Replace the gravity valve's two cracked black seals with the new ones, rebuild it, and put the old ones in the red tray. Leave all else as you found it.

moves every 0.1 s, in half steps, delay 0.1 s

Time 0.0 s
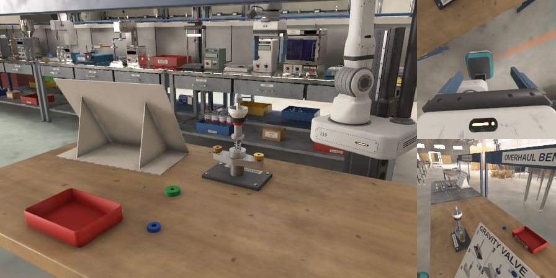C519 R553535555499600501435498576110e639455582

hold
B501500498
B502500492
B503500482
B505500469
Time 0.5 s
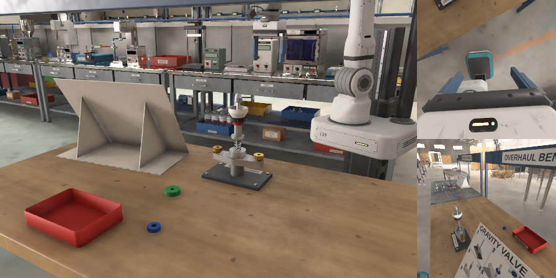C519 R552535555499600501436498576110e638455582

R498500501 B508500456
R498500501 B510499444
B511499434
R501500502 B513499423
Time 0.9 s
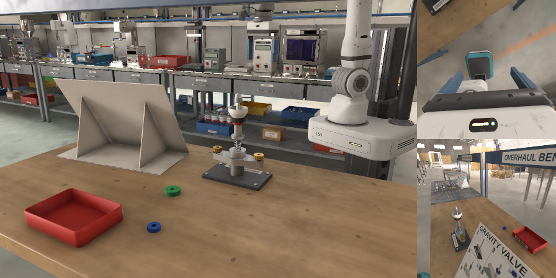C519 R548535561500600501441499581110e635455581

B514498414
B516498404
R498500501 B516497397
B518496392
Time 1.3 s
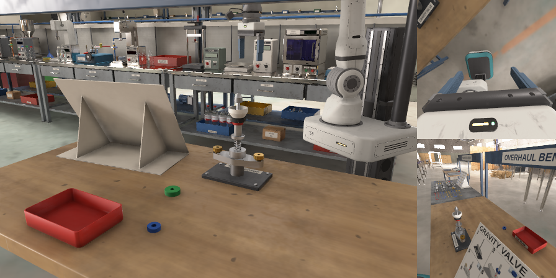C519 R539535577500600501458499591110e629455580

B519495390
R498502501500502500500 B518496386
B519494385
B522491390
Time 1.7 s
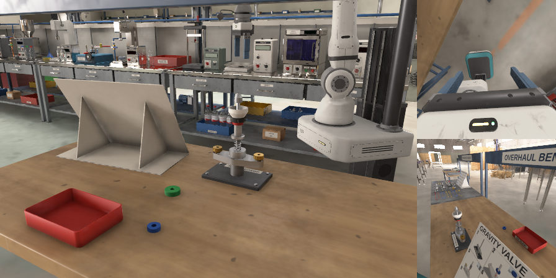C519 R534534601500600502483498598110e622455581

B517496401
B514497400
B517490415
B515491425
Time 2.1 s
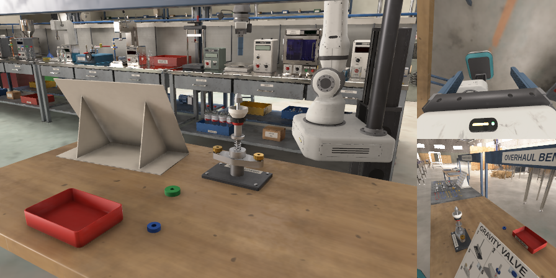C519 R534534629500600502512498599110e612455585

B513494429
B515490433
R494504509 B513489442
B508492448
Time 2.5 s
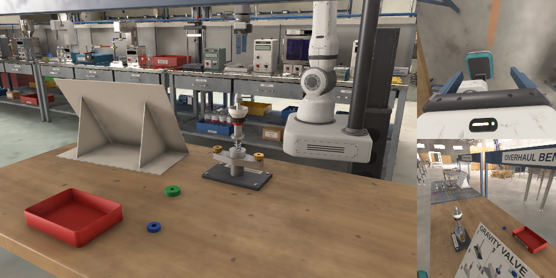C519 R536535650501600501531499595110e606455590

B507490451
R502498499500498500500 B506487461
B503488465
R501498494 B501488471
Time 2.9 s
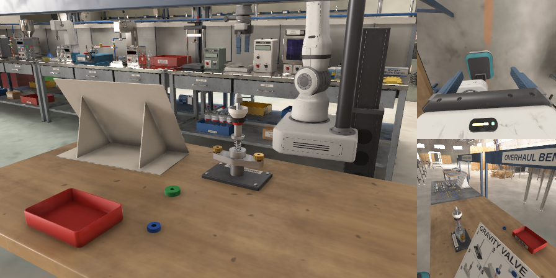C519 R540535661501600500541499591110e602455593

B500487482
hold
R499500498 B499487497
B501486506
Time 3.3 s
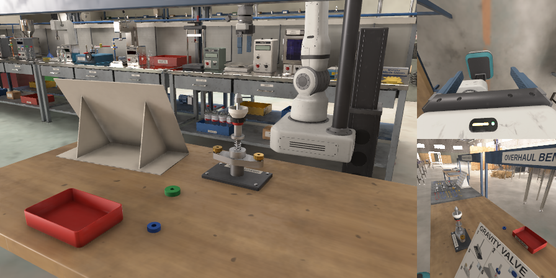C519 R542535662501600501544499590110e601455594

R500500500 B503486517
B505487530
B506487546
R499500498 B507487559
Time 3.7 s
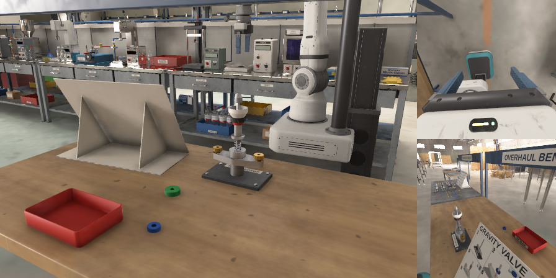C519 R539535662501600501543499590110e599455594

R499500498 B509488570
B511488581
R496500498 B512489593
B513489602
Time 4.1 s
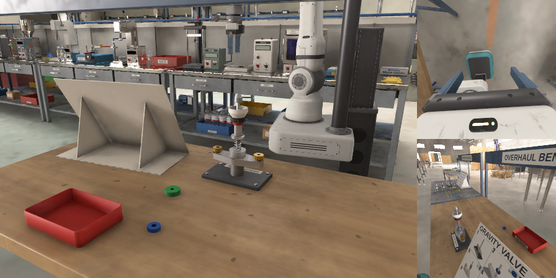C519 R527535654501600501533499595110e595455594

B514491612
R498500497500498500500 B515492621
B514492630
B516495634
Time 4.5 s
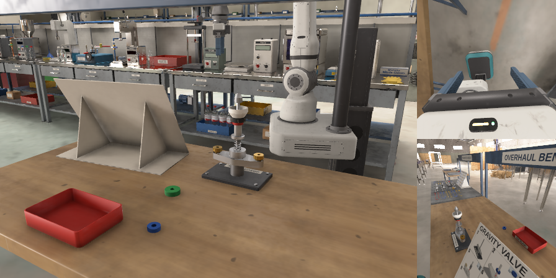C519 R511535639501600501514499599110e589455593

B517496637
B515495641
B517498642
B520503636
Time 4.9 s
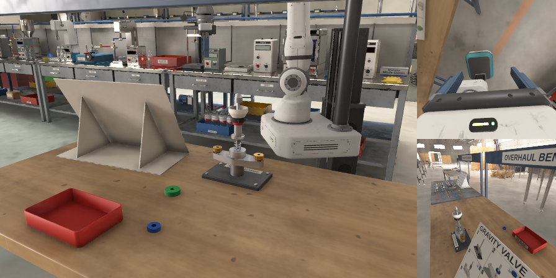C519 R496535616500600501488499599110e582455591

B519500631
B517498632
B521505625
B519504622
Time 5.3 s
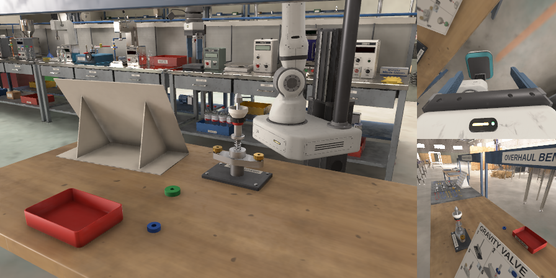C519 R485534585500600501462499592110e576455584

R497502495 B514499616
B516505606
B517509594
B516505589
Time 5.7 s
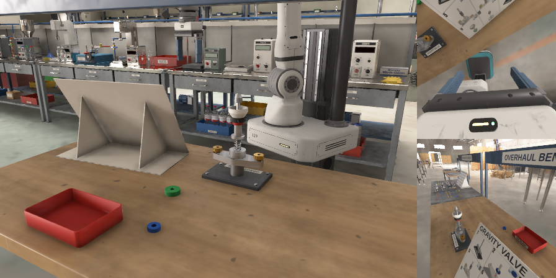C519 R483535553500600501439499579110e571455576

B517506588
B518510576
R502504482 B514506565
B511505560
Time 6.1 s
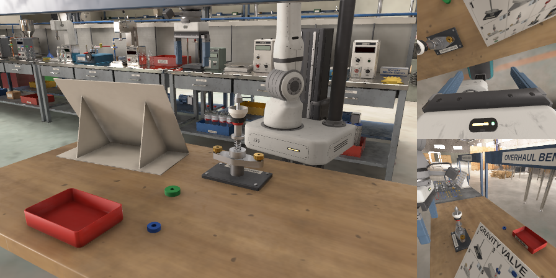C519 R488535527499600502424498565110e568455570

B511509548
B508509539
R499500498500502500500 B504507532
B503509525
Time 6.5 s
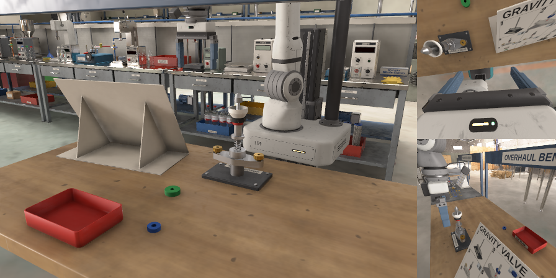C519 R492535513499600502416498554110e566455565

B501510518
B499509512
R497500507
hold
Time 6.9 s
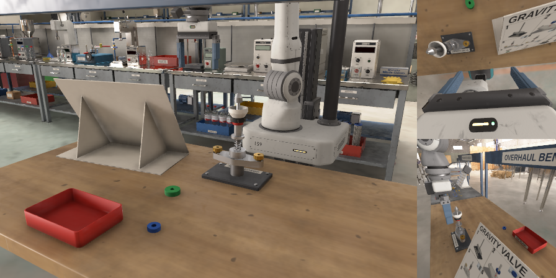C519 R493535511499600501415499553110e566455563

hold
hold
hold
R501498502
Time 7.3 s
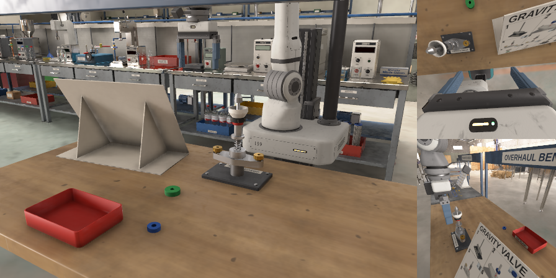C519 R493535511499600501415499552110e566455564

hold
hold
hold
R509500489500500500460 B500500500
R520502476500500500460
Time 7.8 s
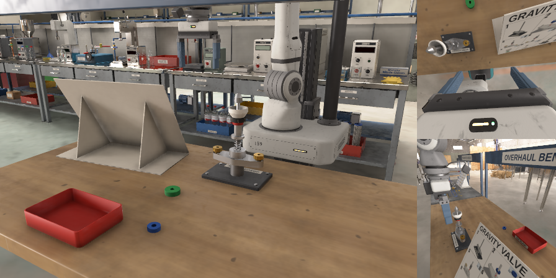C519 R493535511499600501415499552110e566455564

R533502463500500500460
R540502453500500500460
R548504443500498500460
R552504438500498500462
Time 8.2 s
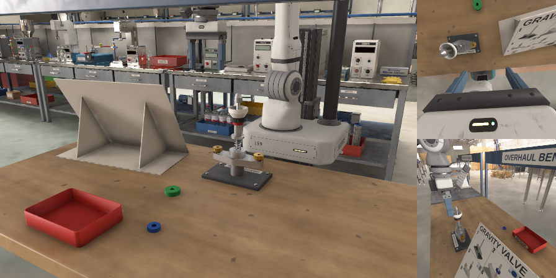C519 R500535503499600501415498552083e567455564

R555504435
R555504435
R553506436
R553508439
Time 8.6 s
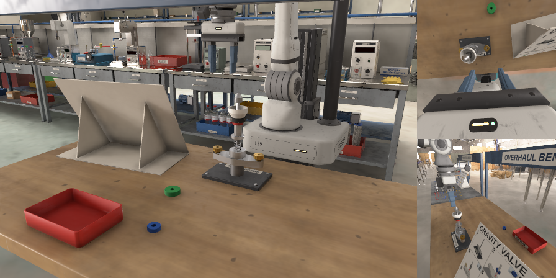C519 R512536489498600502414498552050e566455562

R544518448499498498500
R533530460
R517536479
R506532491
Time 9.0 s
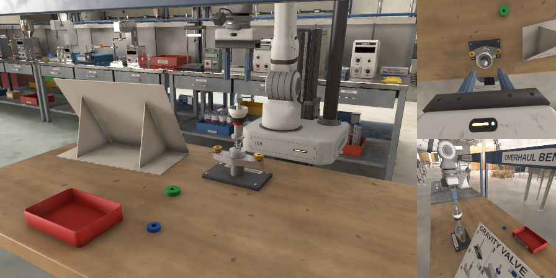C519 R520541480499600502414498551050e564455557

R502520499
hold
hold
hold
R500506500500500500484
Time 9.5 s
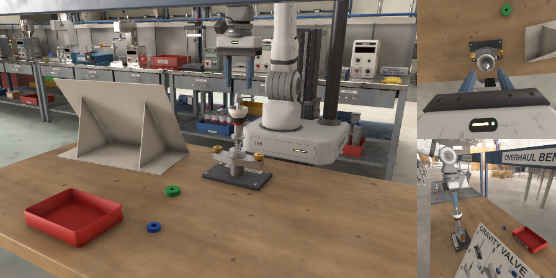C519 R521545479499600501414499551050e563456556

R500512500
R500522500
R500528500
R502530499
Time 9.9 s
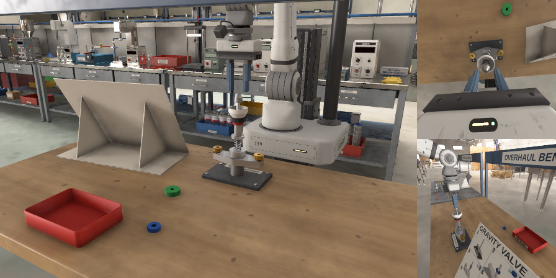C519 R521548479499600501414499551034e563456555

R502528499
R500524500
R500516500
R500508500
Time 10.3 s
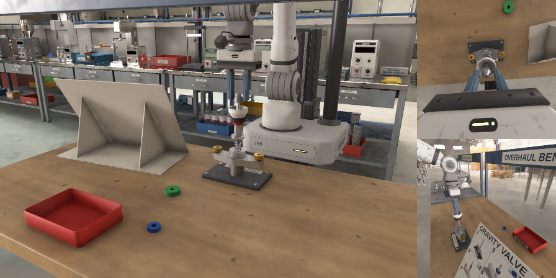C519 R521553479499600501414499551034e562456553

hold
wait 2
R500500500500500500495
hold
R500500500500500500495
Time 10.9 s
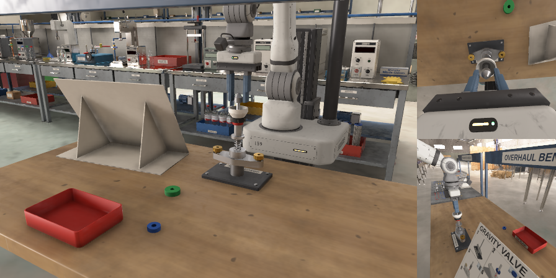C519 R521554479499600501414499551034e561456553

R500500500500500500495
hold
R500500500500500500495
hold
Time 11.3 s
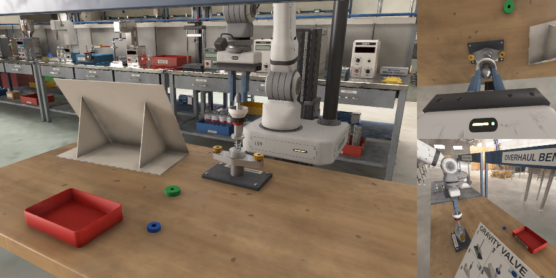C519 R521554479499600501414499551024e561456553

R500500500500500500495
hold
R500500500500500500495
hold
R500500500500500500504
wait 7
R500498500
hold
R500496500
hold
R500494500
hold
R500500500
hold
hold
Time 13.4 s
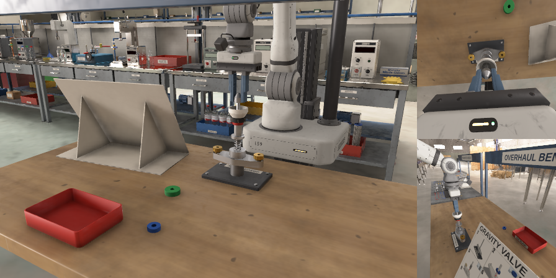C519 R521554479499600501414499551021e561456553

hold
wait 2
R500500500500480500492
R500500500500458500500
R500500500500432500500
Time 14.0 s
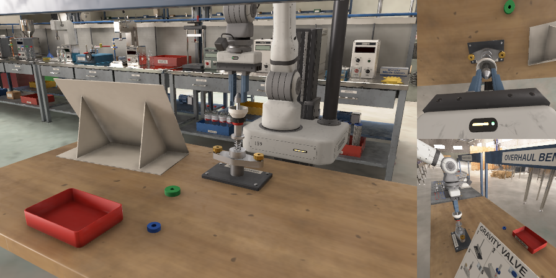C519 R521554479499600501412499547021e561456553

R500500500500414500500
R500500500500406500500
R501500502500404500500
R501500502500402500500
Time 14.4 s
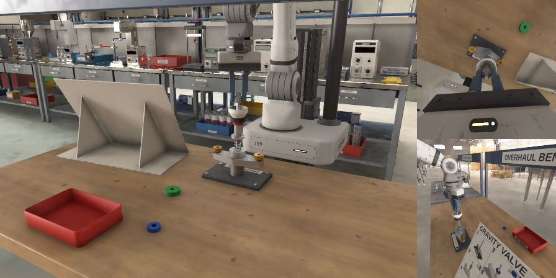C519 R521554479499600501400499501020e561456553

R503500501500402500500
R503500501500404500500
R503500501500404500500
R503500501500404500500
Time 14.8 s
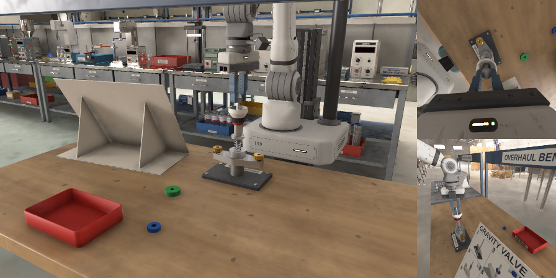C519 R520554479499600499429499430020e561456553

R503500501500404500500
R503500501500404500500
R503500501500404500500
R503500501500404500500
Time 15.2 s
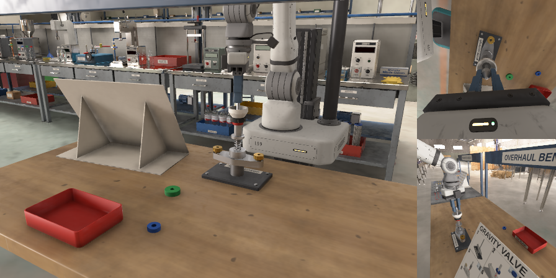C519 R519554479499600499490499400020e561456553

R501500502500406500500
R502500503500422500500
R502500503500444500500
R502500503500470500500
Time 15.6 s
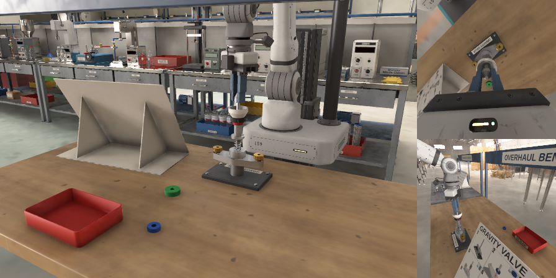C519 R519554478500600498552499415020e561456553

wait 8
R502498503
hold
R502496503
hold
R502494503
